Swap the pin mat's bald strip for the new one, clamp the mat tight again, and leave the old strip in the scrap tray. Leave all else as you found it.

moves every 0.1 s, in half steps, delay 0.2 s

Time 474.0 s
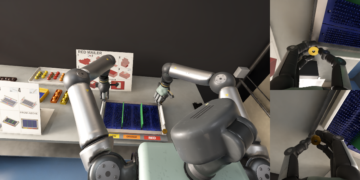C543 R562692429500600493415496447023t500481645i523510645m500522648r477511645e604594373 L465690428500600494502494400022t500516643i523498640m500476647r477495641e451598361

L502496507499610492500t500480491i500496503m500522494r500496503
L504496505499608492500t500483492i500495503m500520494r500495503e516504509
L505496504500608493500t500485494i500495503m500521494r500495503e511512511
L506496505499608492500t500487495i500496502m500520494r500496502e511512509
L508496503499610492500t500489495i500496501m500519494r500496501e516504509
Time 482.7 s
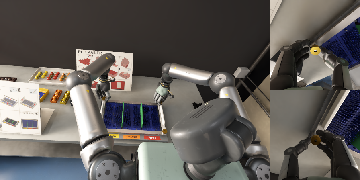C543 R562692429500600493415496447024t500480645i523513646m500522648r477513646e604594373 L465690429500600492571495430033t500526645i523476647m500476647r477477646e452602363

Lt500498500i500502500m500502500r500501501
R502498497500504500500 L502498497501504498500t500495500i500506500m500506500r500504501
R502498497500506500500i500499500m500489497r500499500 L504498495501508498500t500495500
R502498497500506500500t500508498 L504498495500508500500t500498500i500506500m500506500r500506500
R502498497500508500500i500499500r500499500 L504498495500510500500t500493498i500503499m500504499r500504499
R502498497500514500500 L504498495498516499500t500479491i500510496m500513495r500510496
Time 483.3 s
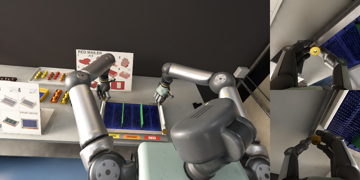C543 R562692429500600493414496450023t500481645i523511645m500522648r477511645e604595373 L465690429500600493568495427027t500523645i523481647m500479647r477480647e451602363

R502498497501522498500t500506498m500490497 L505498494500524497500t500467483i500516493m500520492r500516493
R501500496500538497500t500504498i500501500m500491497r500501500 L504498495501542496500t500466480i500516493m500523490r500516493e510490503
R501500496501556496500t500503499i500502501m500491498r500502501 L500496497501564496500t500468482i500512495m500527489r500512495
R501500496499574494500t500503499m500492498 L497496500500586493500t500473486i500505499r500505499
R501500496499588494500t500505499m500492498e498520506 L498496503500602490500t500476488i500500501m500529490r500500501
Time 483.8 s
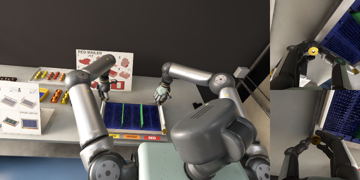C543 R562692429500600493406498467023t500481645i523510645m500522648r477511645e605596374 L466690428500600492551493414023t500516643i523495641m500476647r477495641e452601362

R501500496500594493500t500505498e498510503 L498496506500608490500t500479490i500497502m500528490r500497502
R501500496500594493500e494502501 L499494504499610492500t500482492i500496502m500522494r500496502
R501500496500594493500t500504498e493502500 L499496504499610492500t500484493i500495502m500520494r500495502
R501498496500594493500t500504499m500493498e493504500 L502496504500610490500t500486494i500495502m500518495r500495502e516504509
R501498496500594493500t500505499m500492498e492504501 L502496504500608490500t500488495i500495502m500520494r500496502e510514510
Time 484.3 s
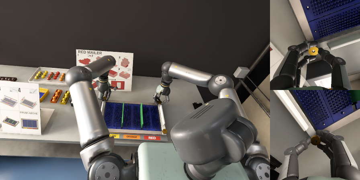C543 R562692428500600492415504553024t500480645i523512646m500522648r477512646e606599375 L465690428500600492452493412023t500516643i523497641m500476647r477497641e454596362

R501500496499596494500t500507498i500499500m500491498r500499500e490506503 L502496504500610490500r500497502
R501500496499594494500e492506501 L505496504499610492500t500489496r500498501e517502508
R502500497500594493500t500506498m500492498 L506496502500610493500e513510510
R500500497500592493500t500504499i500501500r500501500 L506496502500608490500t500488496i500500501m500520494e511508509
R501500496500588493500t500503499m500492498 L504496501500602490500e511508509
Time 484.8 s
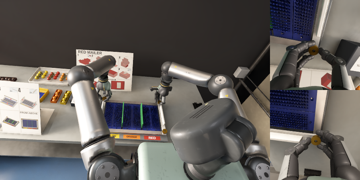C543 R561692428500600492481508598024t500481645i523511646m500522648r477512646e606599375 L464690429500600492401499486023t500517644i523492643m500477648r477492644e455595363

R502500497500554497500i500502500m500493498 L506496499499564494500m500519494
R502500497498520499500t500502499r500501500 Lt500490497
Lt500491497i500499500m500515495r500499500
Rt500505498i500499500m500492498 Lt500493498i500498500r500498501
Rm500494499r500499500 Lt500495499m500511497
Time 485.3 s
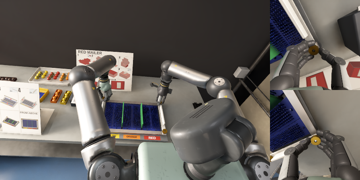C543 R561692429500600492539507592024t500480645i523513646m500522647r477513646e606603376 L465690430500600491415504552023t500517644i523492644m500477648r477491644e456596363

R504498495500498500500t500501500i500499500m500498500 Lt500498499i500500501m500504499r500501500
R502496497502496501500t500499500i500501500m500501500r500501500 L505494496500496500500t500500499i500501500m500499500
R504496498502492501500i500502500 L505494496500492500500i500501500r500500499
R504494498499486502500t500498500r500502500 L506492495502484501500t500500499i500499500m500499500
R503492500499470502500i500503500m500501500r500502500 L506492495500464503500m500499500r500498500
R503492500499452504500t500497500i500504500m500503500r500504500 L504492495501444506500t500501500i500496500m500496500r500496501
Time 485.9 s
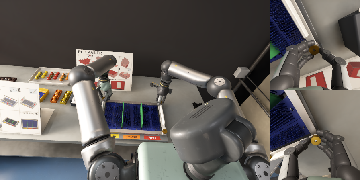C543 R561692429500600492536507593027t500479645i523513646m500523648r477513646e606602376 L465689430500600491413504550027t500520645i523491645m500476648r477491644e456595363

R504494498501430506500t500493499i500509500m500505499r500509500 L504494495500420507500t500504499i500490500m500495499r500490501
R505496496501414508500i500509500m500503499r500509500e492478494 L502496494500400510500t500505500i500488501m500498499r500489502
R504498495500408507500m500500499 L501498496500392510500t500505500i500489502m500501499r500490502e506516509
R502496497500408507500t500500499m500498500 L500498497500394510500t500503500m500503499e510508507
R500498497500408507500t500502500 L501498498500392510500t500500501r500496501e512504507
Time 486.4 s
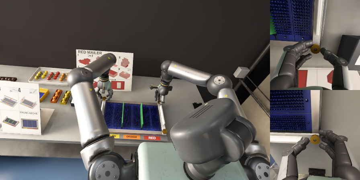C543 R561691429500600492483508598036t500474645i523520646m500527647r477521646e605598375 L466688429500600492400499490035t500525645i523483645m500472648r477483645e454599363

R501500496500408507500m500498500e491496498 L502498497500394510500t500499500e511504506
R502498497500408507500e496504502 L501498496500394510500t500498500i500499500e508506503
R505498496500408507500 L501498496500392510500m500501500e508506506
R502498497500406507500e494504501 L500498497500392510500e508506503
R501498496500408507500 L500498497501394511500e506502502
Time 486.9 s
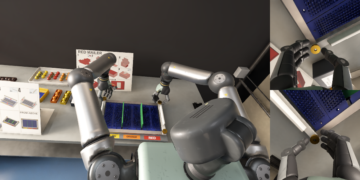C543 R561690429500600492413504549033t500474645i523524646m500525647r477524646e603594373 L465688429500600492456492410035t500527645i523477646m500475647r477477646e454599363

R504502495500408507500e496508502 L501500496502392511500
R502500497500414507500e499514504 L502500497501400508500
R504504498501432506500 L502504497501422506500
R504508498500458503500e496514505 L502506497499452504500
R502506497499480502500 L502504497500478503500
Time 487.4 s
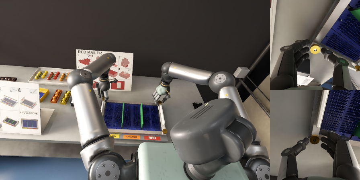C543 R561690429500600492406497465033t500474645i523524646m500525647r477524646e604594373 L465689429500600492554493416033t500526645i523476646m500476647r477476646e453601363

L502500497
hold
hold
hold
hold
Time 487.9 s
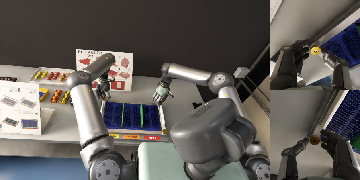C543 R562692429500600492415496447033t500474645i523524646m500525647r477524646e604595374 L465690429500600492571494430033t500526645i523476646m500476647r477476646e453602364

Rt500503500i500497500m500496499r500497500 Lt500497500i500503500m500504500r500503500
Rt500506500i500494500m500492499r500494500 Lt500493500i500507500m500507500r500507500
Rt500509500i500491500m500490500r500491500 Lt500490500i500510500m500510500r500510500
Rt500503499i500499500m500499500r500499500 Lt500501500i500505500m500505500r500505500
Rt500516494i500495498m500493498r500495498 Lt500502500i500505500m500500499r500505500
Rt500529485i500489495m500485494r500489495 Lt500491497i500502499m500506498r500502499
Rt500535480i500484493m500481492r500484493 Lt500474489i500510496m500513495r500510496
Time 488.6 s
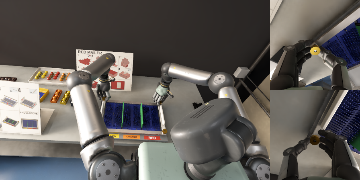C543 R562692429500600492415496447025t500477645i523517646m500520647r477517646e604595374 L465690429500600492571494430025t500523646i523484647m500480648r477484647e453602364

Rt500532481i500488495m500479491r500488495 Lt500463480i500516492m500520492r500516492
R499496494500504500500t500532482i500491497m500473489r500491497 L502496494500506500500t500462478i500516493m500523491r500516493
R498496496501514498500t500529484m500470489 L502496494501518498500t500465479m500526490
R498496496501528498500m500469488 L501498496501534496500t500468481m500530489
R498496493500544497500i500498500m500467487r500498500 L498498499499550494500t500470482i500501500m500532488r500501500
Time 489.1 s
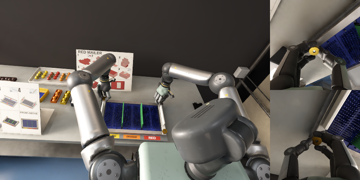C543 R563692429500600492414496448021t500485642i523503640m500524647r477503640e604595374 L466690429500600491570494428022t500517644i523498640m500478647r477498640e452602363

R498498493501554496500t500528484r500498500 L497496500498562493500t500472484m500532488
R496498495501558496500m500466487 L497496500499566492500t500473485i500499501r500498501
R496498495499558494500 L497496500500566493500t500474485i500498501m500531488r500498501e515488504
R496498495499558494500e489508501 L497498500500568493500t500475487m500530489
R495498496499560494500 L497496500498570493500t500476487i500498501r500498501
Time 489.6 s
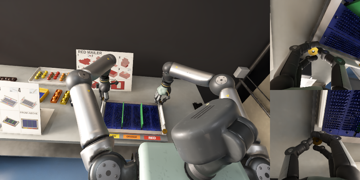C543 R563692429500600492401499487021t500486642i523499639m500525647r477499639e606598375 L466690428500600492529492405022t500515643i523502639m500476647r477502639e452601363

R495498496500560493500e490506500 L498496503498568493500
R495498496502558494500e488496499 L498498503498568493500m500529489
R495498496501558496500 L499496502499568494500
R497498498499560494500t500527485i500499500m500466486e486500499 L500496503499568494500
R496498499499558494500 L500496503498568493500t500476488e518502509
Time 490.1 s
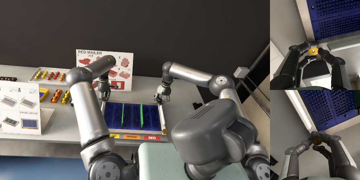C543 R563692428500600492409503541021t500486643i523499639m500525647r477498639e607599375 L465690428500600492467492406022t500516644i523500640m500476647r477500640e454597362

R496498499500558493500e484506501 L500496503498568493500
R496498499499560494500e484504501 L502498504499568494500e514506508
R498498499499560494500 L503496502499570494500
R498498499499560494500t500527486i500501501m500467488r500501501e484502501 L503496502499568494500e513508510
R497498500499560494500 L505496504499568494500
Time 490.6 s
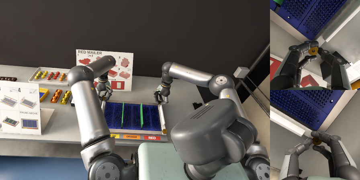C543 R562692428500600492440507580021t500485643i523498639m500524647r477498639e606599375 L464690428500600491421495439021t500515644i523500640m500477647r477500640e455596362

R497498500499558494500t500526487m500468488 L505496504500568493500t500477489i500499501r500500501
R500498500499558494500t500525487i500501501m500469488r500501501 L506496502500568493500e511504506
R500500500499560494500t500524488i500502501r500502501e486504499 L506496502499570494500t500478490e510510507
R500500500499560494500t500522489i500503501m500471489r500503501 L506496502499568494500t500479490m500529489r500499500
R500500500501560496500t500521490i500503501 L507496500500568493500t500481491i500499500
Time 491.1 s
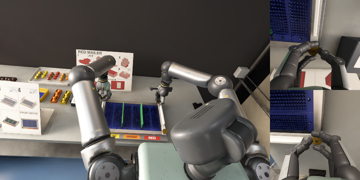C543 R561692428500600492496508600022t500485644i523499640m500524647r477499640e606601375 L464690429500600491400501505022t500515644i523500641m500476648r477500641e456595363

R503500500500548497500t500520490 L507496500501554496500t500482492i500498501m500528490r500498501e508504503
L507496498501526498500t500483493
Rt500521490 L507496498
R504500498500504500500r500499500 Lt500484493
hold
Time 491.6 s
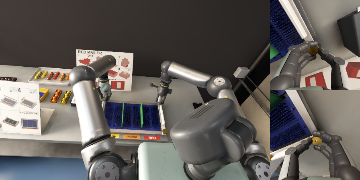C543 R561692428500600491538508592022t500485644i523502641m500524647r477502641e605602376 L464690430500600491414504551022t500515644i523498641m500476648r477498641e456596363

Lt500485494i500499501m500527490r500498501
Rt500511496m500484496 Lt500492497i500499500m500514496r500499500
R504498501500498500500t500501500m500499500r500501500 L508494496500498500500t500499500i500501500m500500501r500501500
R506496502500496500500t500499500m500501500 L509494494500494500500t500501500i500500499m500499500r500500499
R505496504500492500500i500501500r500502500 L509494494500492500500i500499500r500499500
R503494502499480502500t500501499i500502500m500501500r500502500 L508492496499478502500t500499499i500498500m500499499
